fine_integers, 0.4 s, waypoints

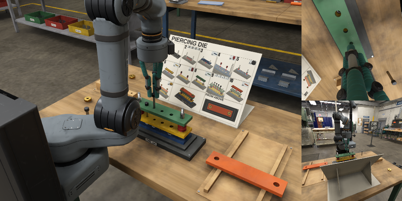R 403 -72 186, 1 0 -100, -95 -32 -1, 15. Base. Camera -294 -560 686, 69 50 -53, 57 -82 -3
40317,-7222,18637,-25408,18308,-110,1470,0,0,0

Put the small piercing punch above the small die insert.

40424,-7271,17662,-25431,18324,-143,803,-2,-5,-1
